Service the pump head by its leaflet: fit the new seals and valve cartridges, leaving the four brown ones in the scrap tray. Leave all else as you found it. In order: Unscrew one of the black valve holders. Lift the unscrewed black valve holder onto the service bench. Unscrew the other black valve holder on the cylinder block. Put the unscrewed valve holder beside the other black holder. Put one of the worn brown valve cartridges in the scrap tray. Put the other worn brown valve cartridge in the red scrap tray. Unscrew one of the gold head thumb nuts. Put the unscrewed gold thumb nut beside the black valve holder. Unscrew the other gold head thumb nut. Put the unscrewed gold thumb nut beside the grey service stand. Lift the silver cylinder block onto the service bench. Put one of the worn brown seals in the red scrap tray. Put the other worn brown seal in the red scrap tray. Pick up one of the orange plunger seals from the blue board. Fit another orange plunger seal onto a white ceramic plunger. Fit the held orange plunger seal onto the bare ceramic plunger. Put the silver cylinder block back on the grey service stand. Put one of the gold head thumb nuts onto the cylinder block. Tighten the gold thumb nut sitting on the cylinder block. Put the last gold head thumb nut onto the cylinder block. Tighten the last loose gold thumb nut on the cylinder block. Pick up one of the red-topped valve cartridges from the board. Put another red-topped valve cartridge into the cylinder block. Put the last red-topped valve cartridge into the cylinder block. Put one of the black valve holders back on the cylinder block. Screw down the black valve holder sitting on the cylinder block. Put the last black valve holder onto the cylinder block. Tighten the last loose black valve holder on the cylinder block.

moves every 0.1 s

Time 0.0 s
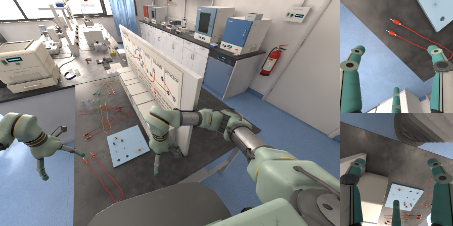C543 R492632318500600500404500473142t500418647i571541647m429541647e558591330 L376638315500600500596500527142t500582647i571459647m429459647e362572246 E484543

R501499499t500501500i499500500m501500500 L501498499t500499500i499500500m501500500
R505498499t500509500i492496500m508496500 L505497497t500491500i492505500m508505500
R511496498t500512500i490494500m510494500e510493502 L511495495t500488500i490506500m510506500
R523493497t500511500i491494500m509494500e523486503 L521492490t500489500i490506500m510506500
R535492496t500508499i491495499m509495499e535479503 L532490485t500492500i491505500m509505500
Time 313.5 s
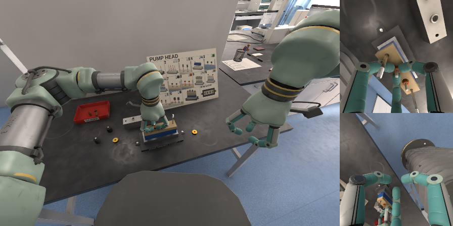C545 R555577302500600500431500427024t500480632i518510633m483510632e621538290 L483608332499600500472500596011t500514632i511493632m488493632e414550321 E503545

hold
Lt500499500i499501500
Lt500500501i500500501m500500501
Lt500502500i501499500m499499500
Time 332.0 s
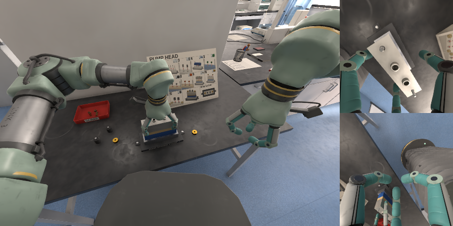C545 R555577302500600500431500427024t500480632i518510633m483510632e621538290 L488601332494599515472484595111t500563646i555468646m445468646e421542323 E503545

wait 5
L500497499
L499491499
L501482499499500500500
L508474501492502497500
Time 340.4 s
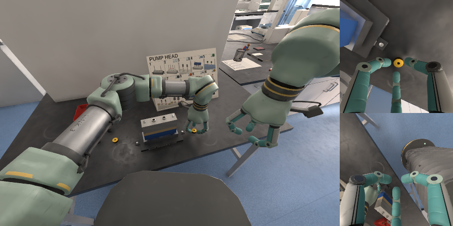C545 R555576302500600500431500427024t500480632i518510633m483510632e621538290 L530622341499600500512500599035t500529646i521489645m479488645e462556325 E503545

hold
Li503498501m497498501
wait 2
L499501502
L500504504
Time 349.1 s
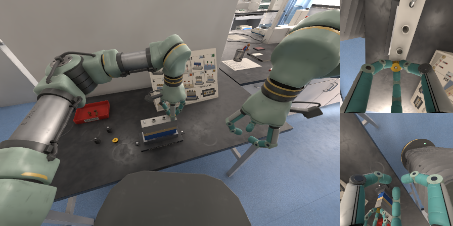C545 R555577302500600500431500427024t500480632i518510633m483510632e621538290 L502592338499600499414500551019t500516646i515490646m483492647e434542325 E503545

L498499498500575500500
L497499498500575500500
L497499499500575500500
L497498499500575500500i492509495m513504494
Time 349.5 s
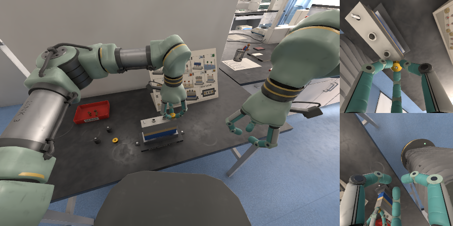C545 R555577302500600500431500427024t500480632i518510633m483510632e621538290 L503592338499600500490500599019t500517647i514491646m483492647e433536324 E503545

L497498499500575500500
L497498499500575500500
L497499499500575500500
L498499499500575500500
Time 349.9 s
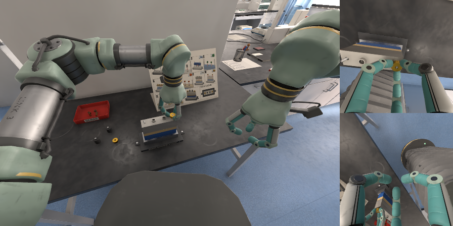C545 R555577302500600500431500427024t500480632i518510633m483510632e621538290 L502592338500600501566500575019t500518647i515492646m483492646e433532323 E503545

L498499499500575500500
L498499499500575500500e502493498
L497499499500575500500
L497499499500575500500
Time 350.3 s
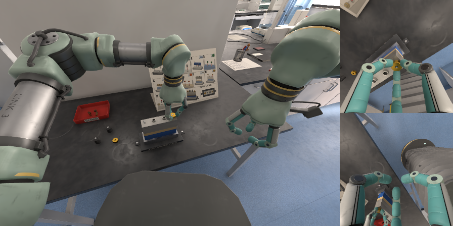C545 R555577302500600500431500427024t500480632i518510633m483510632e621538290 L503592338500600501600500502019t500518647i515492646m484492646e434529322 E503545

L497499499500575500500t500490496m511503496
L498498499500575500500
L498498499500575500500
L498498499500575500500m509504496
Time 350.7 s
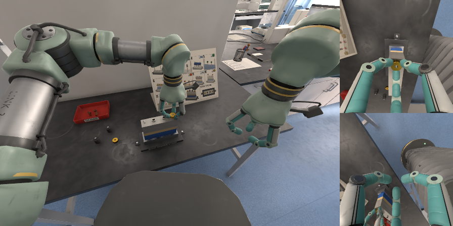C545 R555576302500600500431500427024t500480632i518510633m483510632e621538290 L502592338501600500569499428019t500518647i517493647m486491646e434525321 E503545

L498498499500575500500
L498499499501575500500
L498499498500575500500i488506494m508505496
L498499498500571500500
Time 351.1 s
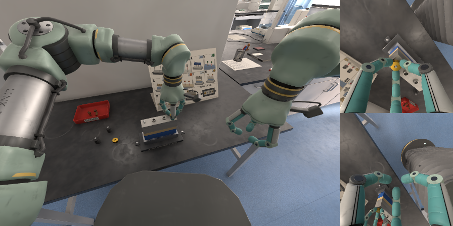C545 R555576302500600500431500427024t500480632i518510633m483510632e621538290 L502592338501600500494500400019t500517647i517492647m486491646e434523321 E503545

L498499498500552500500t500491496m507506496
L498499498500530500500
hold
Lm509507495
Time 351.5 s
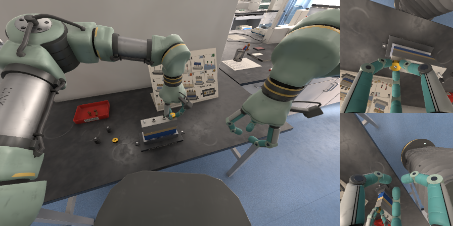C545 R555576302500600500431500427024t500480632i518510633m483510632e621538290 L502592338501600499451500413019t500516646i517491647m485491647e435522320 E503545

hold
hold
L498499499500498500500t500496498i494504497m505503497
L498499499500495500500t500499500i499500500m501500500
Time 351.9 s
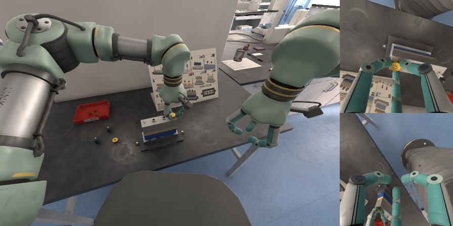C545 R555576302500600500431500427024t500480632i518510633m483510632e621538290 L502592338501600499451500413020t500516646i517491647m485491646e435522320 E503545

L498497499500485500500t500502500i501499500m499499500
L498494499500472500500t500503500i502499500m497499500
L499493499500455500500t500504500i503498500m496499500
L500492499500440500500t500504500i503498499m496498500
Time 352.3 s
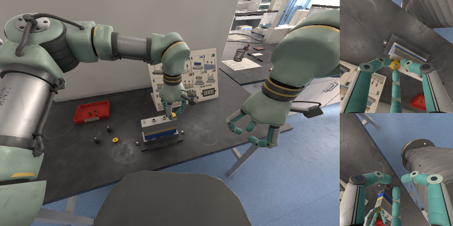C545 R555576302500600500431500427024t500480632i518510633m483510632e621538290 L502591338501600499482500402026t500520647i520489647m482489647e435522320 E503545

L500494499500430500500e501507503
L500497498500425500500t500502500i500500499
L499498499500424500500t500502500i499500500m499500500
L499499499500423500500
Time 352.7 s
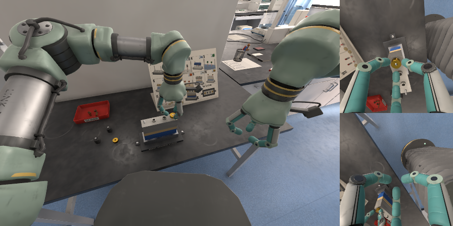C545 R555577302500600500431500427024t500480632i518510633m483510632e621538290 L503590338501600500560500420030t500523647i521488646m480488647e434524321 E503545

L498499499500423500500
L499499499500423500500
L499498499500423500500
L499498499500423500500
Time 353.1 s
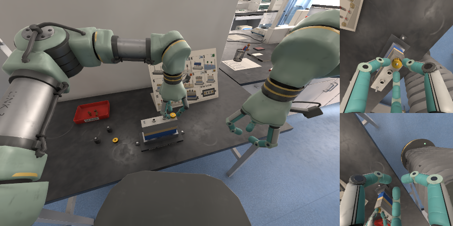C545 R555577302500600500431500427024t500480632i518510633m483510632e621538290 L502590338500600500598500482031t500523647i520488647m480488647e434526322 E503545

L499498499500423500500
L499499498500423500500e500513504
L499499499500423500500
L499499499500423500500
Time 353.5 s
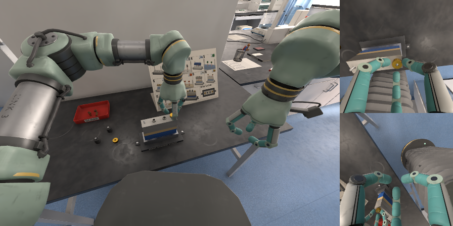C545 R555577302500600500431500427024t500480632i518510633m483510632e621538290 L503590338500600500571500570031t500523647i520488647m480488647e434529323 E503545

L499499499500423500500
L499499499500423500500
L499499499500423500500
L499499499500423500500e502517504
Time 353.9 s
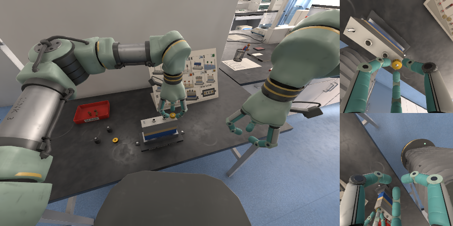C545 R555577302500600500431500427024t500480632i518510633m483510632e621538290 L503590338500600500493500600031t500523647i520488647m480488647e433533324 E503545

L499499499500423500500
L499500499500423500500
L500502499500423500500
L500504499500423500500
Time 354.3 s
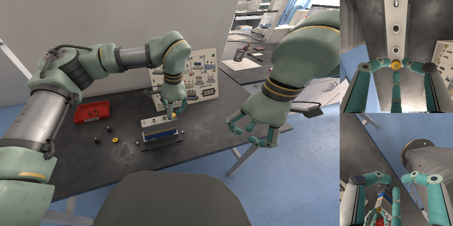C545 R555577302500600500431500427024t500480632i518510633m483510632e621538290 L503590338500600500420500560031t500523647i520488647m480488647e434538325 E503545

L500505499500424500500
L499506498500427500500
L499504498500447500500
L499502498500470500500
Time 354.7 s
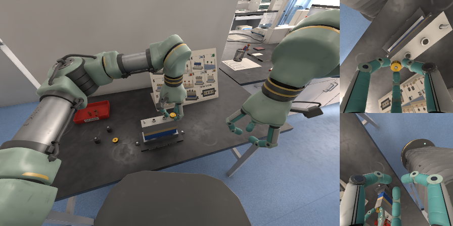C545 R555577302500600500431500427024t500480632i518510633m483510632e621538290 L503592338500600500400500492030t500522646i520488647m480488647e435544326 E503545

hold
hold
hold
hold
L498499499500502500500t500496501i496503500m505503500
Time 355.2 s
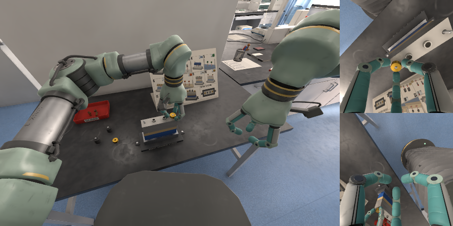C545 R555577302500600500431500427024t500480632i518510633m483510632e621538290 L503592338500600499401500486030t500522646i520488647m480488647e435545326 E503545

L498499499500504500500
L499499500500505500500t500496500i496503500
L499498500500508500500t500494500i495502500m501500500
L499498500500518500500t500494500i499500500
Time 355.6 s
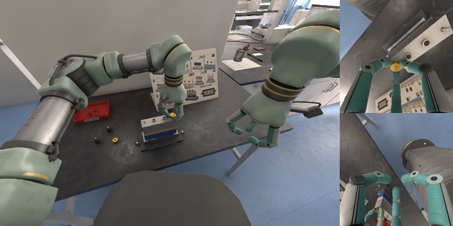C545 R555576302500600500431500427024t500480632i518510633m483510632e621538290 L503592338499600499400499493022t500517647i517490647m483490647e435545326 E503545

L499499500500532499500t500499499i497501499m503502499
L499499500500550499500t500497497i494505496m508505496
L499499499500564499500t500493495i489508494m512507494e500491499
L499499499500572500500t500491496i488509494m513506494
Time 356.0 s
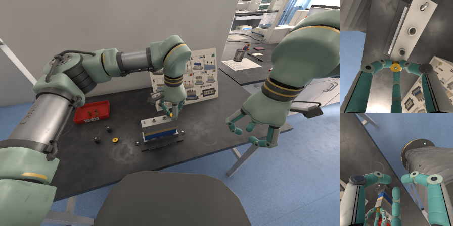C545 R555577302500600500431500427024t500480632i518510633m483510632e621538290 L503592338500600499411500546019t500516646i516490647m484492646e434542325 E503545

L499498498500576500500i489508494
L499498498500577500500
L499498498500578500500
L499499498500578500500
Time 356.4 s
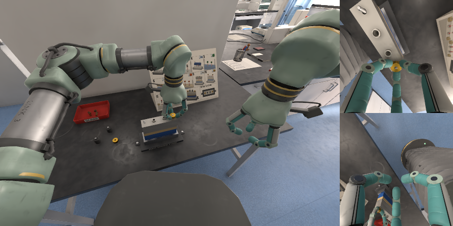C545 R555577302500600500431500427024t500480632i518510633m483510632e621538290 L503593338499600500476500597019t500516646i515491646m484492647e434537324 E503545

L499499498500578499500
L499499498500578499500
L498499498500577500500
L498499499500577500500
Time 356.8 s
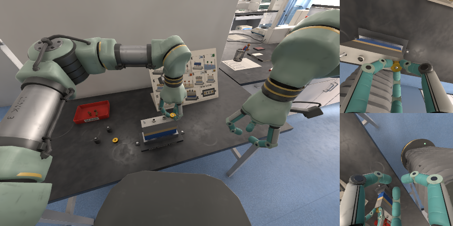C545 R555577302500600500431500427024t500480632i518510633m483510632e621538290 L503593338500600501558500581019t500517647i516491646m484492647e434532323 E503545

L498499499500578500500
L498499499500578500500
L498499498500578500500
L498499498500578500500
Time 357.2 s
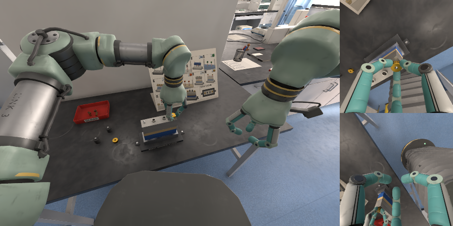C545 R555577302500600500431500427024t500480632i518510633m483510632e621538290 L503593338500600501600500508019t500517647i516492646m484492646e434528322 E503545

L498499498500578500500i491507495m512504494
L497499499500578500500
L497499499500578500500
L497499499500577500500e501497499
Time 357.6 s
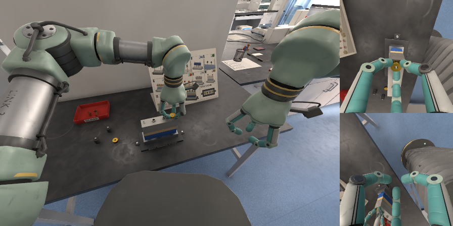C545 R555577302500600500431500427024t500480632i518510633m483510632e621538290 L503593338501600500571500429019t500517647i517492646m485492646e434525321 E503545

L498499499500577500500
L498499499500578500500
L498498500500578500500i488505495m510504496
L498499500500578500500
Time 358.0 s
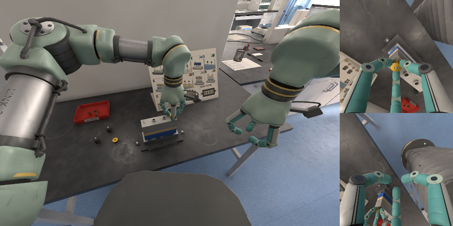C545 R555576302500600500431500427024t500480632i518510633m483510632e621538290 L503593338501600499492499400019t500517647i517492646m485491646e435523321 E503545

L498499500500574500500
L498499499500554500500
hold
Lt500491496m511506495
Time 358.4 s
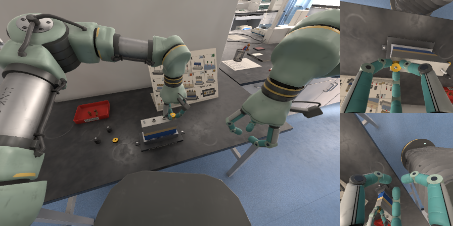C545 R555576302500600500431500427024t500480632i518510633m483510632e621538290 L503593338500600499440499420019t500516646i517491647m485491647e435522320 E503545

hold
hold
hold
L499499500500498500500t500496498i494504498m506503498
L499499500500495500500t500501500i499500500m501500500
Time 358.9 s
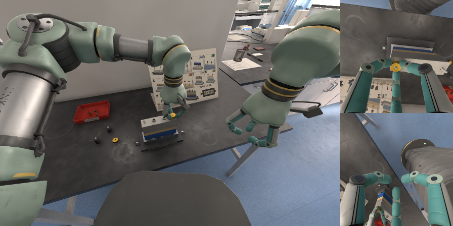C545 R555576302500600500431500427024t500480632i518510633m483510632e621538290 L503593338500600499440499420020t500517647i517491647m485491647e435522320 E503545

L499496500500485500500t500502500i501499500m499499500
L498494499501472500500t500502500i502498500m497499500
L498492499501454500500t500503500i503498500m496498500
L498492499501438500500t500503500
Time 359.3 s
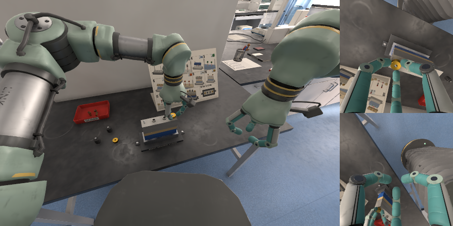C545 R555577302500600500431500427024t500480632i518510633m483510632e621538290 L502591338500600500470500405026t500520647i520489647m482489647e435521320 E503545

L499494498500428500500t500504500i502499500
L499496498500423500500i500500499
L499498498500422499500
L499499499500421500500
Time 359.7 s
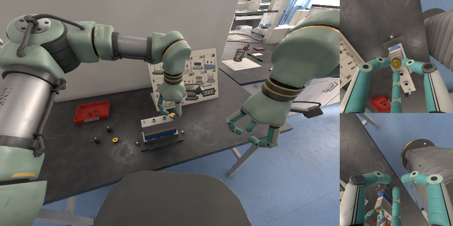C545 R555576302500600500431500427024t500480632i518510633m483510632e621538290 L502590338500600500551500414030t500523647i520489646m480489647e435522320 E503545

L499499499500421500500e499512504
L500498499500421500500
L500498498500421500500
L499499499501421500500
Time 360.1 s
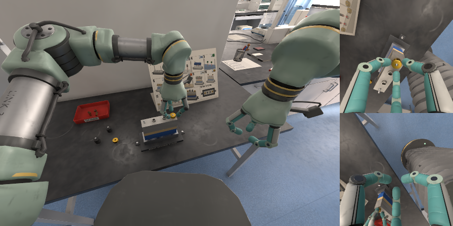C545 R555576302500600500431500427024t500480632i518510633m483510632e621538290 L503590338500600500599500484030t500523647i520489646m480489647e434525321 E503545

L499499499501421500500
L499499499501421500500
L499499499500421500500
L499499499500421500500
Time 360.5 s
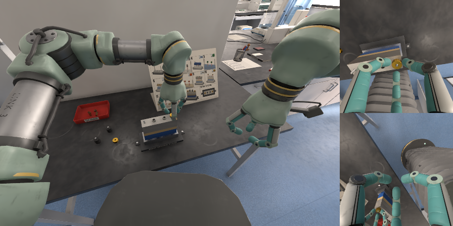C545 R555576302500600500431500427024t500480632i518510633m483510632e621538290 L503590338500600501575500566030t500523647i520489646m480489647e434528322 E503545

L499499499500421500500
L499499499500421500500e501517505
L499499499500421500500
L499499499500421500500
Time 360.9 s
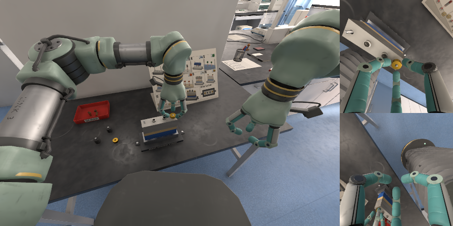C545 R555577302500600500431500427024t500480632i518510633m483510632e621538290 L503590338499600500497500600030t500523647i520489646m480489647e434532323 E503545

L499499499500421500500
L499500499500421500500
L499501499500421500500
L499503499500422500500
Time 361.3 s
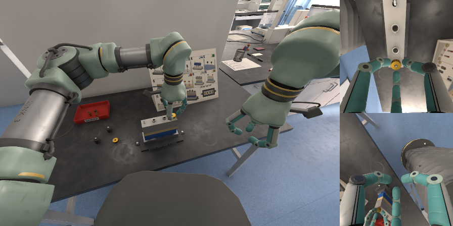C545 R555577302500600500431500427024t500480632i518510633m483510632e621538290 L503591338499600499421500562030t500523647i520489646m480489647e434537325 E503545

L499505498500422500500
L499506498500425500500
L500504499500445500500
hold
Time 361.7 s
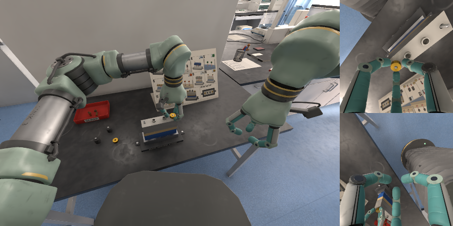C545 R555577302500600500431500427024t500480632i518510633m483510632e621538290 L503593338500600499400500492029t500522646i520489646m480489647e434543325 E503545

L499500499
hold
L498499498500499500500
hold
Lt500502500m499500499
L499499498500501500500t500496500i496502500m505503499
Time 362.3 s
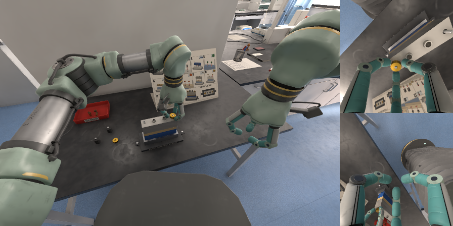C545 R555577302500600500431500427024t500480632i518510633m483510632e621538290 L503593338500600499401500486029t500522646i520489646m481488647e434544325 E503545

L499499498500503500500
L499498498500505500500m504502500
L499498498500506500500t500496500i496502500m501501500
L499499499500513500500t500496500i500499500m499500500
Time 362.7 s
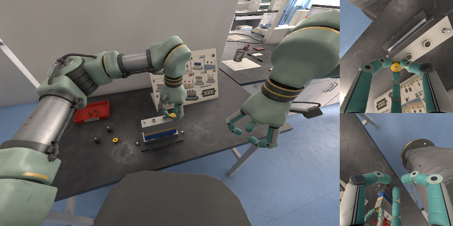C545 R555577302500600500431500427024t500480632i518510633m483510632e621538290 L503593338500600499401500490022t500518647i517490647m483490647e434544326 E503545

L499499499501525500500t500499500i499500500m501500500
L499499499501541500500t500497499i496503498m506503498
L499498499500557500500t500494497i491506496m511505496
L500498499500568500500t500493496i491506495m511505495
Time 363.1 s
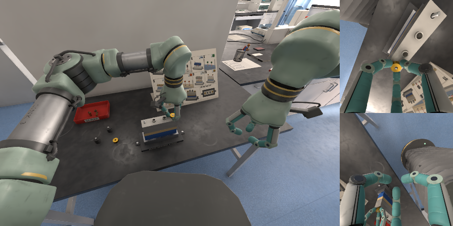C545 R555577302500600500431500427024t500480632i518510633m483510632e621538290 L503593338499600500402500519021t500517647i516491646m483491647e434541325 E503545

L499499499500574500500t500494497i493503497m509503496
L499498499500577500500i493503497m509504496
L499498499500578500500t500493497i492503496m510504495
L499498499500578500500t500492497i491504496m511505495e501490498
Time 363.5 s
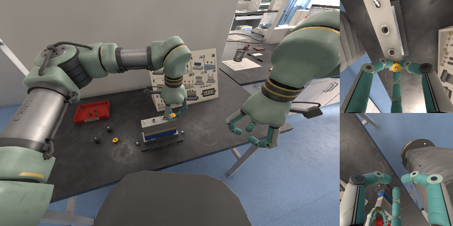C545 R555577302500600500431500427024t500480632i518510633m483510632e621538290 L503593338499600500456499590019t500517646i515492646m483491647e434536324 E503545

L499499499500578500500t500492496m512505494
L499499498500578500500i492505496m511505495
L499499498500578500500
L499498498500578500500i491505495
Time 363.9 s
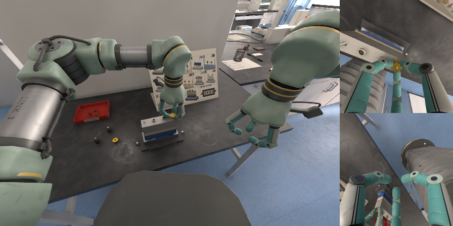C545 R555577302500600500431500427024t500480632i518510633m483510632e621538290 L503593338499600501540500592019t500517646i515492646m484492646e434532323 E503545

L498498498500578500500
L498499498499578500500
L498499498500578500500
L498499498500578500500
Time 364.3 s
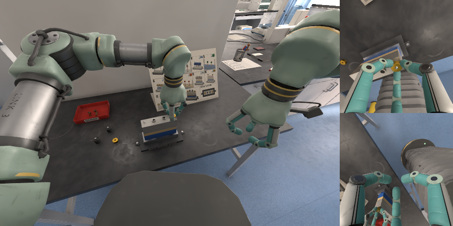C545 R555577302500600500431500427024t500480632i518510633m483510632e621538290 L503593338500600501596500529019t500518646i515493646m484493646e434528322 E503545

L498498498500578500500
L498499498500578500500
L498499498500578500500
L498499499500578500500
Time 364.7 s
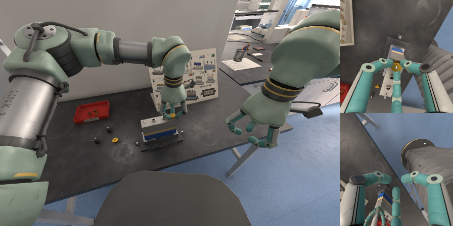C545 R555577302500600500431500427024t500480632i518510633m483510632e621538290 L503593338501600501584500446019t500518646i515492646m484492646e434525321 E503545

L498499499500578500500
L498499499500578500500
L498499499500578500500
L498499499500578500500m510505495
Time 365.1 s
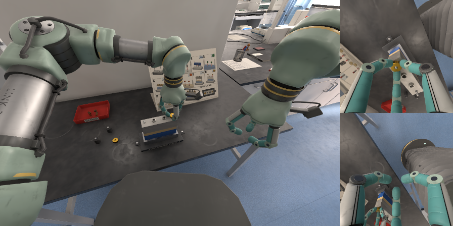C545 R555577302500600500431500427024t500480632i518510633m483510632e621538290 L503593338501600500513500401019t500517646i515492646m484492646e435523321 E503545

L498499499500578500500
L498499499500566500500
L498499499500543500500
hold
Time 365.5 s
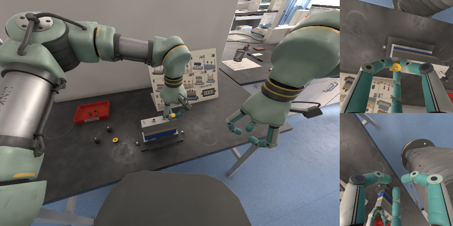C545 R555577302500600500431500427024t500480632i518510633m483510632e621538290 L503593338500600499442500418019t500517646i515492646m484492646e436521320 E503545

hold
hold
hold
L498499499500498500500t500494498i492504497m508504497
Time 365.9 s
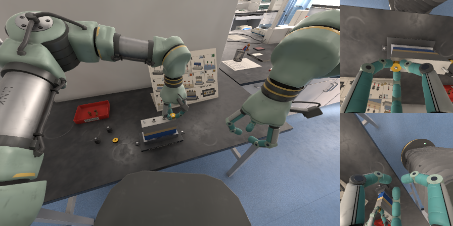C545 R555577302500600500431500427024t500480632i518510633m483510632e621538290 L503593338500600499437500422019t500517646i515492646m484492646e436521320 E503545

L498499499500494500500t500498499i497501499m503501499
L498496499500484500500t500501500i501500500m499500500
L498494499500472500500t500502500i502499500m498499500
L499492500500454500500t500503500i502498500m497499500
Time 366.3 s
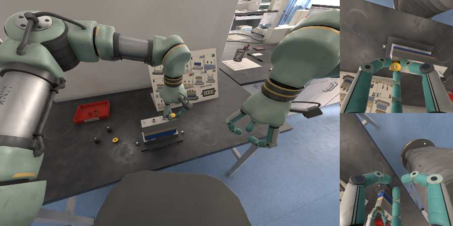C545 R555577302500600500431500427024t500480632i518510633m483510632e621538290 L503592338500600499454499411023t500519646i518491647m483491646e435521320 E503545

L499492500500438500500t500503500e500505502
L499494499500428500500i500499499
L499497499500423500500m499499500
L499498499500422500500t500501500i501499500m499499500
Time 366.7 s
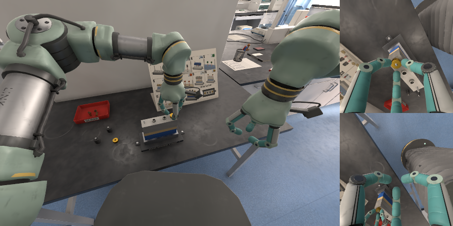C545 R555577302500600500431500427024t500480632i518510633m483510632e621538290 L503591338501600500530499405027t500521646i518490646m481490646e435522320 E503545

L499499499500421500500t500501500
L499499499500421500500i501499501m499499500
L499499499501421500500t500501500
L499499498501421500500i501500500
